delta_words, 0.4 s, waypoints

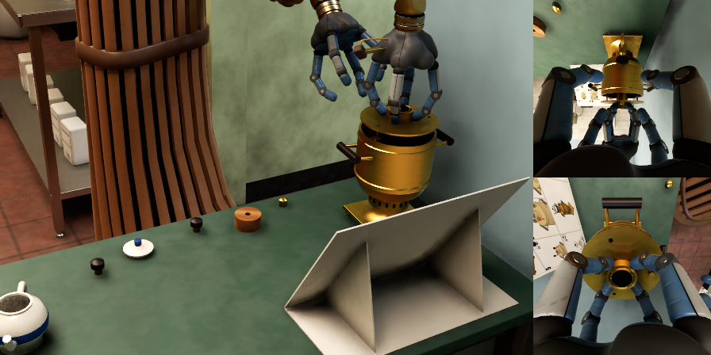R 297 627 1445, 1 100 0, 36 0 93, 49, tips 0 -33 178, 33 0 178, 0 35 179, -36 1 179. L 221 640 1619, 29 68 -67, 45 53 72, 95, tips 0 57 179, 57 0 178, 0 -57 179, -57 0 179. Base. Camera 908, 1 48 88, 100 -3 0

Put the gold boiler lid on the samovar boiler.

R left 1 down 4 tipaway 0 close 15t499525487i470500484m496464480r537503479 L right 0t500500500i500500500m500499500r500500500
